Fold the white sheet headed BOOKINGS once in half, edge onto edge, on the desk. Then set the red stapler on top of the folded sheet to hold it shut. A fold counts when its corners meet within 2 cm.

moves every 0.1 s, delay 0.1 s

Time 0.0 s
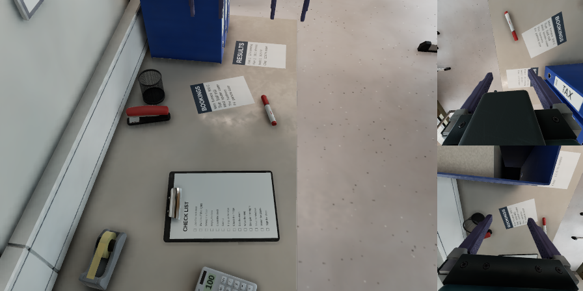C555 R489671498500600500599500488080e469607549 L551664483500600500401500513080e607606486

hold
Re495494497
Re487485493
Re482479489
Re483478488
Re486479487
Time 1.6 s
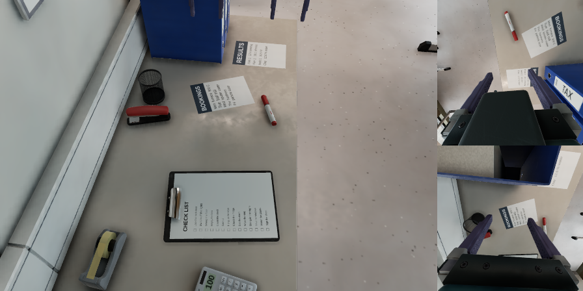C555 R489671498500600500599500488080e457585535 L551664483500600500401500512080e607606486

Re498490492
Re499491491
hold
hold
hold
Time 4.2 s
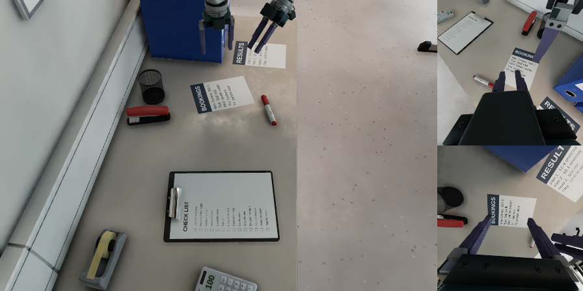C555 R497694484500600500597500525080e470597515 L526691480448571452432500574022e603618501

hold
hold
Re501496495
Re501493492
Re501492490
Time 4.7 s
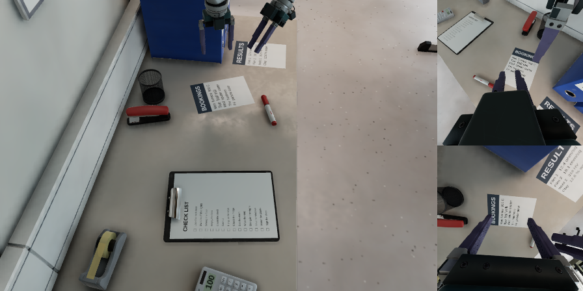C555 R497694483500600500597500525080e470596514 L526691480448571452432500574022e603618501

Re502492490
hold
hold
hold
hold
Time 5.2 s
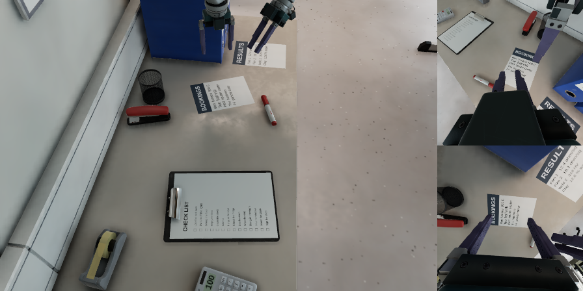C555 R497694483500600500597500525080e471594511 L526691480448571452432500573022e603618501

R500501500 L500501500
R500505500e500505498 L500505500e500506500
R500512500e500511498 L500512500e500513499
R500519500e500519499 L500519500e501520499
R500524500e501524500 L500524500e500523501
R500529500e503527500 L500529500e498525504
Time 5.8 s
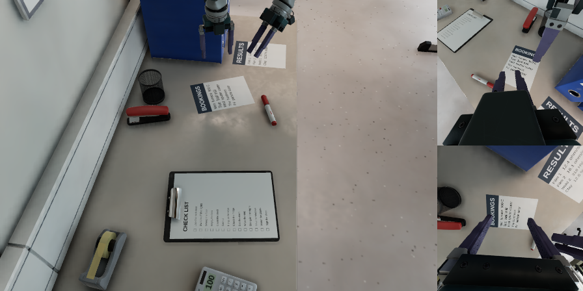C555 R497702483500600500597500525080e471600511 L527698480448571452432500573022e603625501

R500526500e502525499 L500526500e498523503
R501523500e501522500 L500523500e499522501
R500521500e500521500 L500521500e500521500
R500522501e500522500 L500522501e500521500
R499520500e499521500 L500521501e500521499
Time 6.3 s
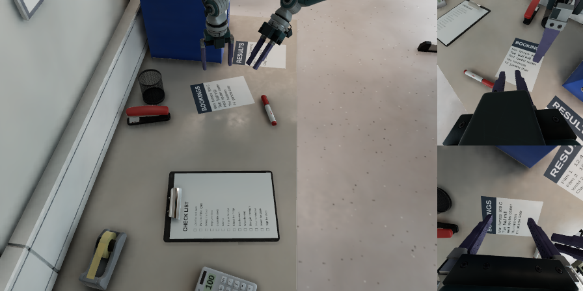C555 R497714484500600500597500525080e472613510 L527711480448571452432500574022e603636502

R500520500e499521500 L500520500e500521499
R500522499e500522500 L500522499e500522500
R500522500e500522500 L500522500e500522500
R500521500e499521500 L500521500e500522500
R500520500e499521500 L500520500e501522499
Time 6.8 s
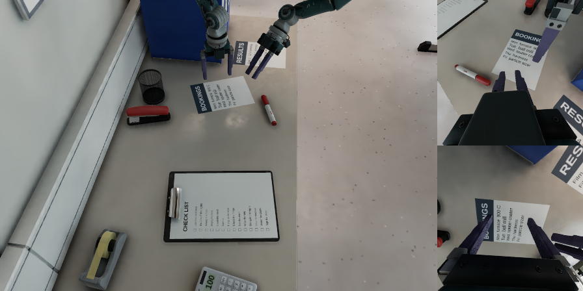C555 R497725483500600500597500525080e472623511 L526722480448571452432500574022e603647502

R500521500e500522500 L500521500e501522499
R500519500e498520500 L500519500e501521498
R500514500e497516501 L500514500e502518497
R500507500 L500507500e502510498
hold
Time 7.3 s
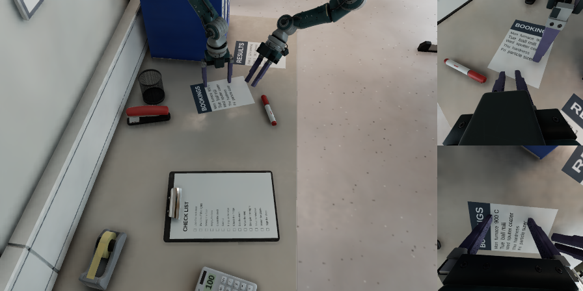C555 R497733484500600500597500525080e471632511 L526730480448571452432500574022e603657501

hold
hold
hold
hold
R500505499
R500509499
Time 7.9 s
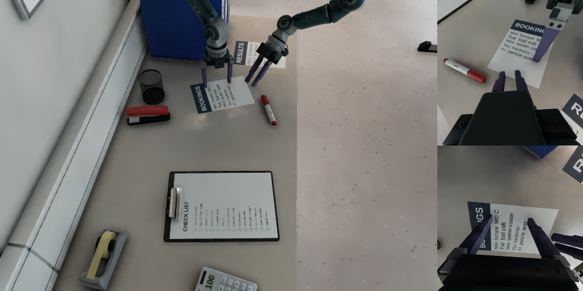C555 R497733483500600500597500525080e471632511 L526730480448571452432500574022e603656501

R501510499
R500507499500499500500
R497505498500495500500
R494505497500490500500
R491505496500485500500
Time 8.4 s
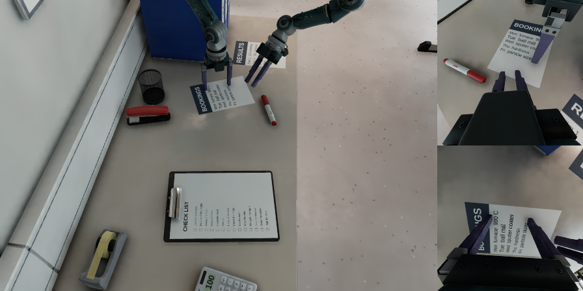C555 R496735482500600500595500531080e473633510 L526730480448571452432500573022e603656501

R490505495500482500500
R491505494500481500500
R494505494500481500500
R497505493500481500500
R499505493500481500500
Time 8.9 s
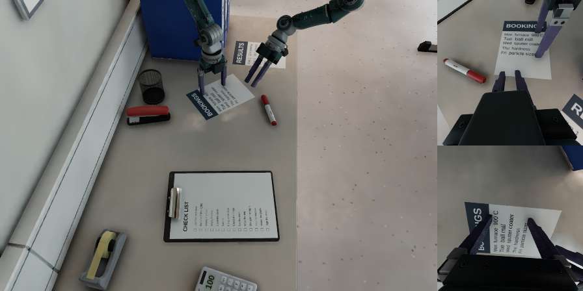C555 R493735479500600500581500559080e473633508 L526730480448571452432500573022e603656501

R501505492500481500500
R504505491500482500500
R505505491500483500500
R506505493500486500500
R504505496500491500500
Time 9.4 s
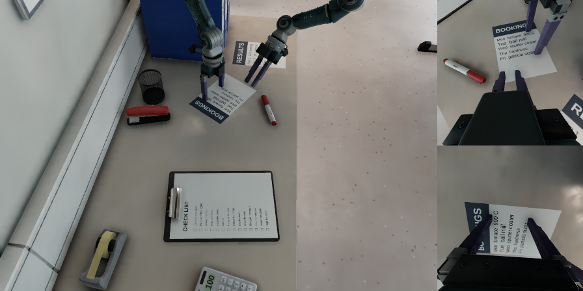C555 R494735474500600500560500580080e476633506 L526730480448571452432500573022e603656501

R503505499
hold
hold
R501499500 L501502500
R500494501 L500504499
R492490506e490489502 L499506499
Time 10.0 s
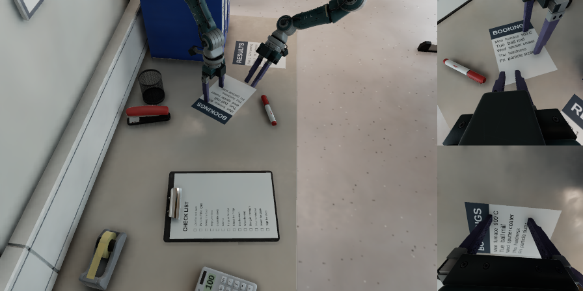C555 R494735474500600500558500582080e476633505 L527730480448571452432500573022e603657501

R483490512500500501500 L499506500
R478494515501500501500 L500506501
R478499515 L500506501
R483505512 L500505500
R490508509 L500504500
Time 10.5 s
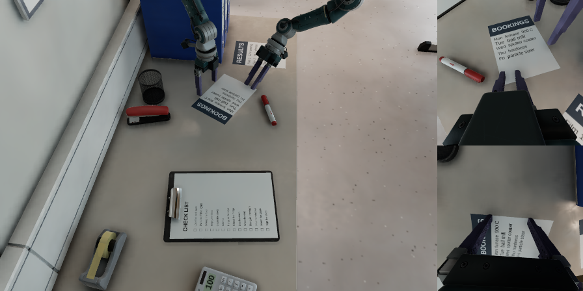C555 R485733480499600501558500582080e470629510 L526733479448571452432500574022e601657503

R496509503 L501504500
R499508500 L500505500
R502506499
R503503498
R504502497
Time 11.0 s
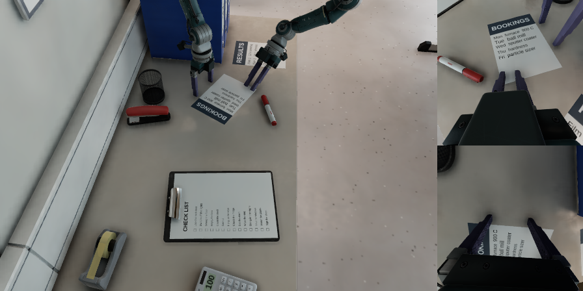C555 R484736481499600501558500582079e471631510 L526734479448570452432500574022e601658504

R506502496500500500500
R508502494
R510502494
R510502494
R509501495
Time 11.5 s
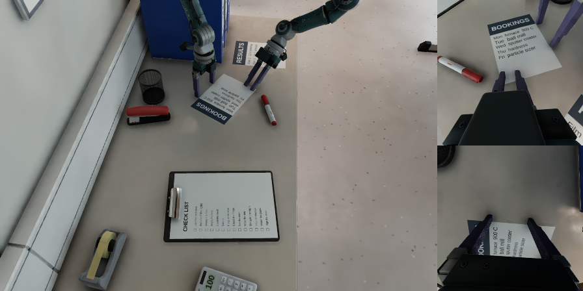C555 R485736479498600502558500582080e472632508 L526734479448570452432500574022e601658504

R508497496498499498500
R503492499498500498500
R500488500497500496500
R502487499495500493500
R502487500493500490500
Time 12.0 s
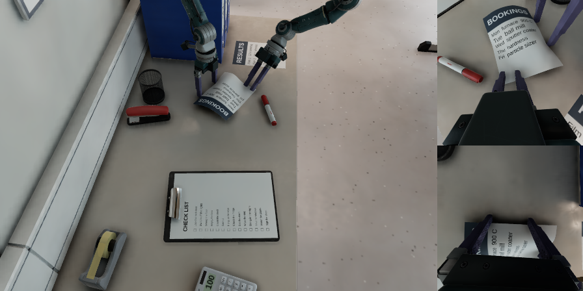C555 R488732478504600497558500582080e469629511 L526734479447570452432500574022e601658504

R503487499492500488500
R504488498492500488500
R505488497492500488500
R505488497492500488500
R505489497493500489500
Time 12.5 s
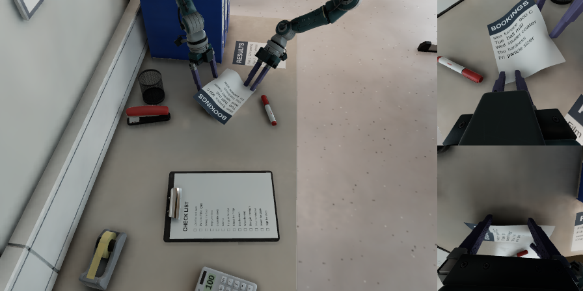C555 R489726477522596484558500582080e462625520 L526734479447570452432500574022e601658504

R506490497494500492500
R507490496495500493500
R509494494497500495500
R510499493498500497500
R513503492
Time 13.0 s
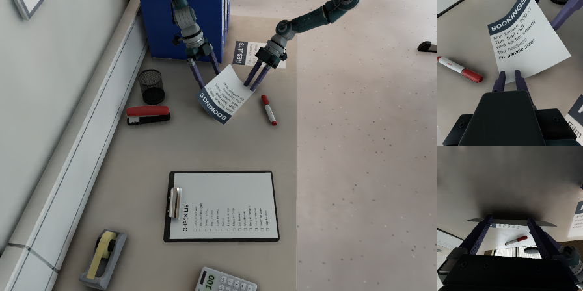C555 R493721474534591476558500582080e461625523 L526734479447570452432500574022e601658504

R512503492
R509502494
hold
hold
hold
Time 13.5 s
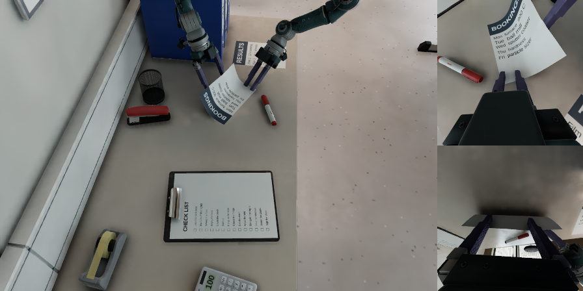C555 R497722472534591476558500582080e462626520 L526734479447570452432500574022e601658504

R505501497
R511501493501500501500e506499486
R516501489502500503500e509498480
R517500488503500504500
R517501489504500505500
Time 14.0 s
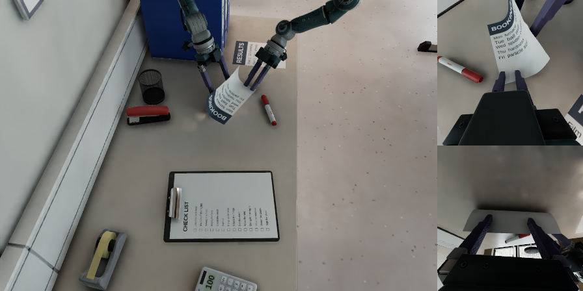C555 R502722468531592478558500582080e465626514 L526734479447570452432500574022e601658504

R515502489504500506500
R514503490505500507500
R512504492505500507500
R511506493505500507500
R508508495504500506500
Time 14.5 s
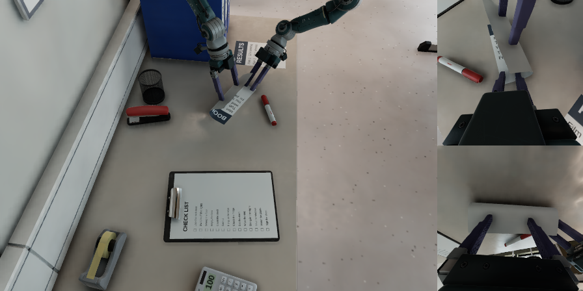C555 R509724463520597486558500582080e474627504 L526734479447570452432500574022e601658504

R505505497503500504500
R502502499
hold
hold
hold
R501504500501501502500
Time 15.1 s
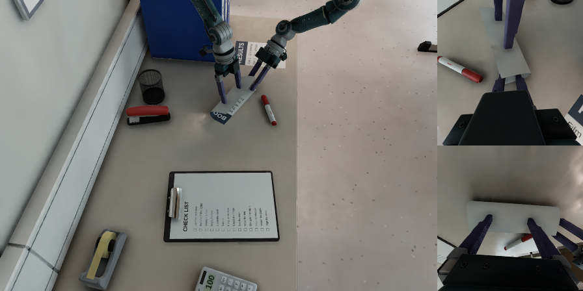C555 R510725462517598488558500582080e477628502 L526734479447570452432500574022e601658504

R502508499503501505500
R503512498504501506500
R502512498505501506500
R501512499505501506500
R501512500504501506500
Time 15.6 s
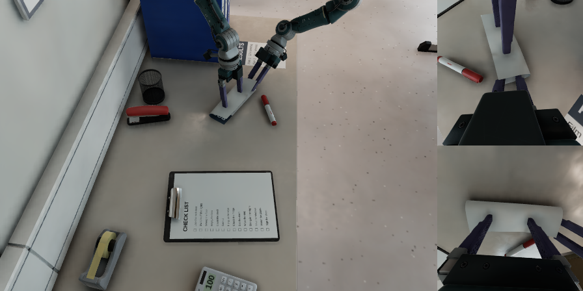C555 R511731461507600495559500581080e485632498 L526734479447570452432500574022e601658504

R501512500503501505500
R500511500503501504500
R500509500502501503500 L502501501
R500506501502501503500 L503498502
R500504501 L506497506
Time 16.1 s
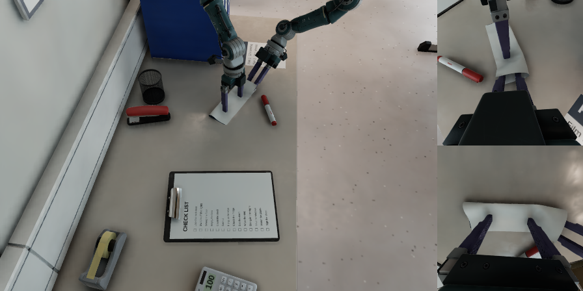C555 R511735461500600500561500579080e492636496 L526734480448570452432500573022e602658503

L508497512
L510496518
L507491519
L499485513e504498496
L490482505e495495493
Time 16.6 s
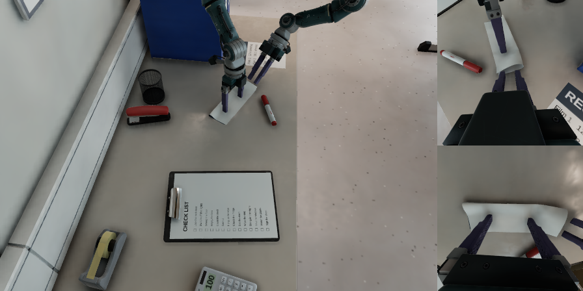C555 R511735461500600500561500579080e493636496 L529730487448571452432500573022e606659503

L483486493
L481496487
L485506486
L492514491
L497517496
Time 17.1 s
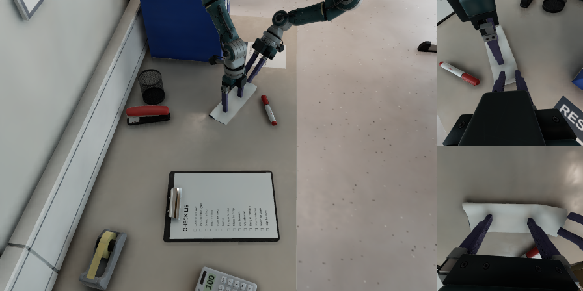C555 R511735461500600500561500579080e493636496 L522730482448571452432500573022e599657503

L499515499
L500512501
R500500500 L501509500
R500494500500499500500
R498488500
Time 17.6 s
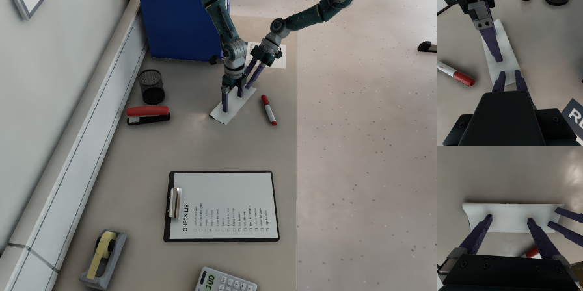C555 R511735461500600500560500580080e492636496 L521734482448570452432500574022e597658506

R491483499500498500500
R484484498500498500500
R480494497500498500500
R480505497
R486513499
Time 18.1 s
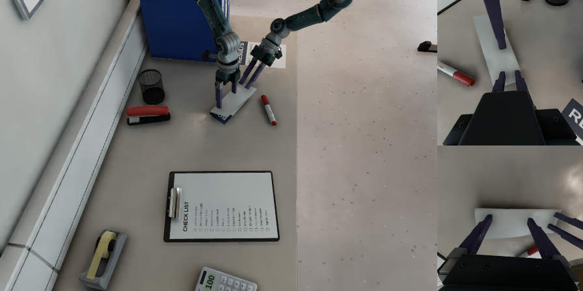C555 R504730460500600500558500581080e487633497 L521734482448570452432500574022e597658506

R494515500
R499514501
R500510500
hold
hold
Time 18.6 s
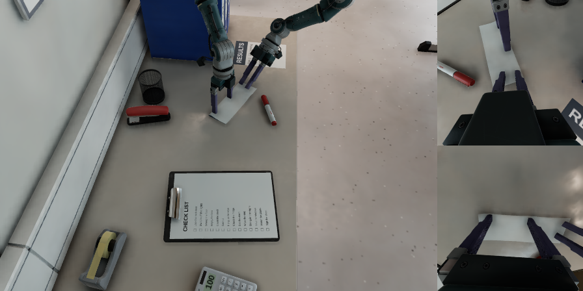C555 R502735460500600500558500581080e490637498 L521734482448570452432500574022e597658506

hold
R498493500500499500490
R495484499500499501490e488484497
R488474497500495505490
R483468496501490509500
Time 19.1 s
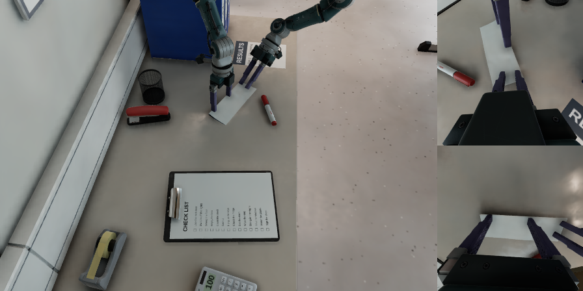C555 R500730459497600500555502583080e486632497 L521734482448570452432500574022e597658506

R476465495501487511500
R471466493501486512487
R466469492502486512500
R463473491502486513500
R460477490501486513500
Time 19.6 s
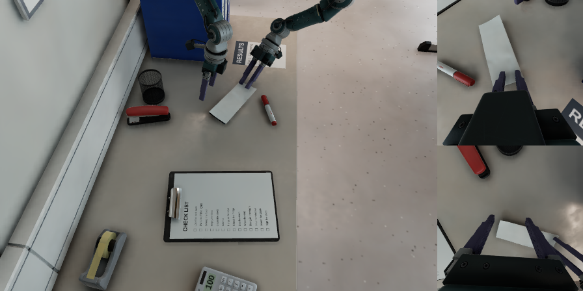C555 R484713455477597498533509594064e480620496 L521734482448570452432500574022e597658506

R459480488501486513500
R457482488501487512500
R457485488501487512500
R456487488501486513500
R456488487501486513500e495503505
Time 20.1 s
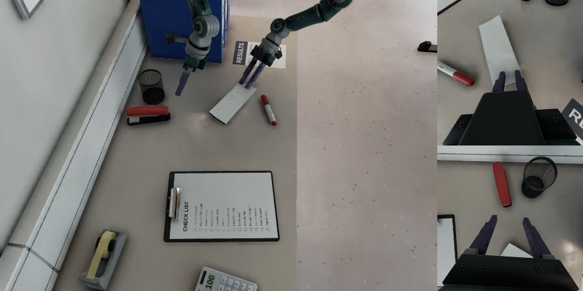C555 R463704449457590492507512599058e477617497 L521734482448570452432500574022e597658506

R456490487501486513500
R457492488501486512500
R462493488500487512500
R471494491500488511500e497507503
R484497495500492507500e497506503
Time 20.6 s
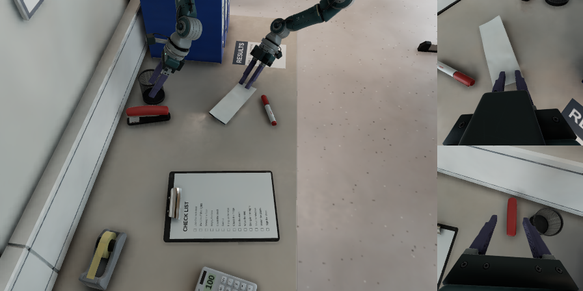C555 R443700443443580481481509598058e476619499 L521734482448570452432500574022e597658506

R494499498
hold
hold
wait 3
R500503500 L501502501
R500506500e500506500 Le502504495
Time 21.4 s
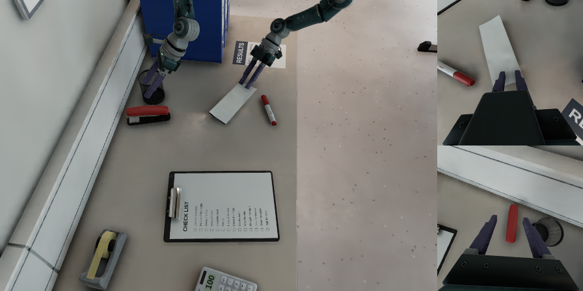C555 R441700442441578480478509597058e475620499 L521734482448570452432500574022e597658506

R501510501e500511500 Le505508491
R501514501e499514500 L501501500e507512489
R500516500e500517500 Le508514490
R500519500e500519500 Le508515490
R500520500e500521500 Le507516489
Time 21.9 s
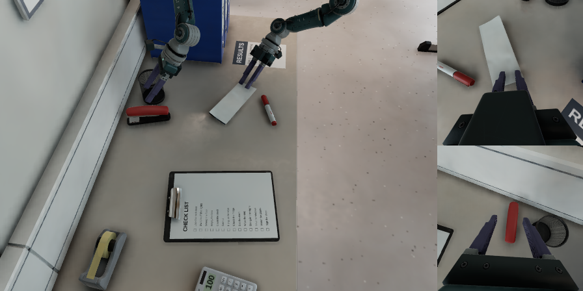C555 R441706442441578480478509597058e475627499 L521734482448570452432500574022e600664502

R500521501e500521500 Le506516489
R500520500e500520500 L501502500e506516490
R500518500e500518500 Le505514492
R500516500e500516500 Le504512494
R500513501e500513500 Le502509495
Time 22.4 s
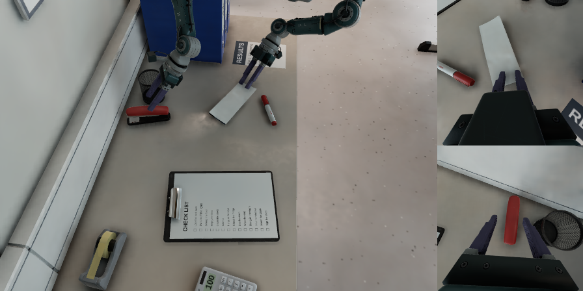C555 R441716442441578480478509597058e475637499 L521734482448570452432500574022e603671497

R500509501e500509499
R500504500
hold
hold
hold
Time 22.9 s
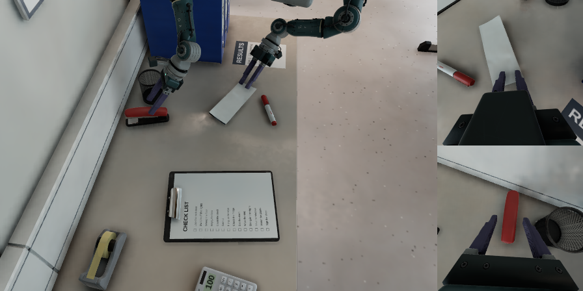C555 R441719442441578480478509597058e475639499 L521734482448570452432500574022e603673496

hold
hold
R499499495500495501522
R497498490500489501500
R496500487499485501500
R496503486499484501500
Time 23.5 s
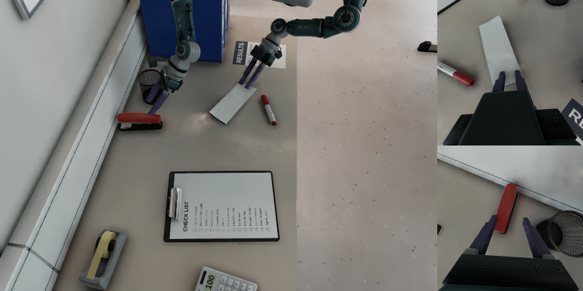C555 R440719440443578474469509595058e474639500 L521734482448570452432500574022e603673496

R498506487499485501500
R498508489499486502500
R499514494499491501500
R500520498
R501520499
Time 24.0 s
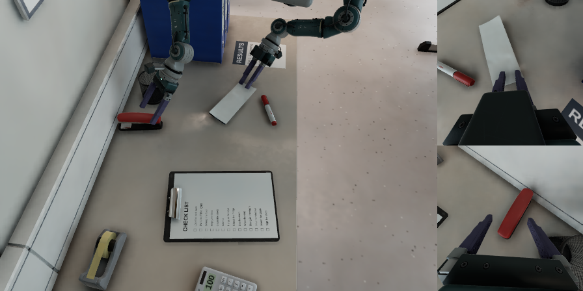C555 R439723435448576461449509586080e476644501 L521734482448570452432500573022e603673496

R501517500
R500512500
R500507500
R500503500
hold
